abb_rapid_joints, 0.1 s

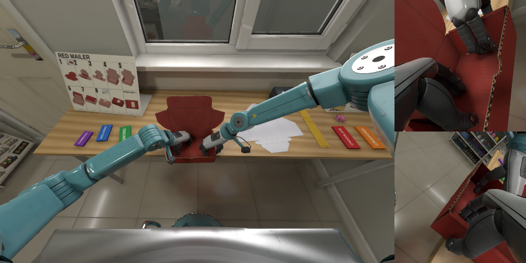R joints 106 20 -141 97 -42 13 120, 431 -66 765, 1 -7 -100, -2 100 -7, 27, tips 15 27 124, 21 70 126, 4 68 125. L joints 39 31 -57 108 31 -63 19, 457 64 757, 0 -1 -100, -75 66 0, 47, tips 15 -16 125, 21 -78 125, 4 -77 125. Torso joints 264. Base. Head 0 54. Camera 158 0 1308, 58 0 -81, 0 -100 0
T_ROB_R: MoveAbsJ [106.4,19.8,-141.0,97.4,-42.5,12.9,119.8], vmax, fine, tool0;
T_ROB_R: g_MoveTo 27.0;
T_ROB_R: Set_thumb [15.4,26.8,123.9];
T_ROB_R: Set_index [21.0,69.8,125.6];
T_ROB_R: Set_middle [4.3,67.9,125.0];
T_ROB_L: MoveAbsJ [39.2,30.7,-56.8,108.3,30.6,-62.6,19.2], vmax, fine, tool0;
T_ROB_L: g_MoveTo 46.5;
T_ROB_L: Set_thumb [15.3,-16.0,124.5];
T_ROB_L: Set_index [20.7,-77.8,125.3];
T_ROB_L: Set_middle [4.2,-77.2,125.1];
Set_torso [263.6];
Set_base [0.0,0.0,0.0];
Set_head [-0.1,54.3];

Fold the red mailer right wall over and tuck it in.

T_ROB_R: MoveAbsJ [106.4,20.3,-140.9,97.5,-42.5,13.2,119.4], vmax, fine, tool0;
T_ROB_R: g_MoveTo 20.9;
T_ROB_R: Set_thumb [15.4,35.8,121.9];
T_ROB_R: Set_index [21.0,63.8,123.6];
T_ROB_R: Set_middle [4.3,66.9,124.0];
T_ROB_L: MoveAbsJ [38.1,30.9,-57.2,107.5,29.8,-61.0,19.1], vmax, fine, tool0;
T_ROB_L: g_MoveTo 51.7;
T_ROB_L: Set_thumb [17.2,-10.7,125.2];
T_ROB_L: Set_index [20.5,-78.6,125.4];
T_ROB_L: Set_middle [4.2,-76.6,125.1];
Set_base [0.0,0.1,0.0];
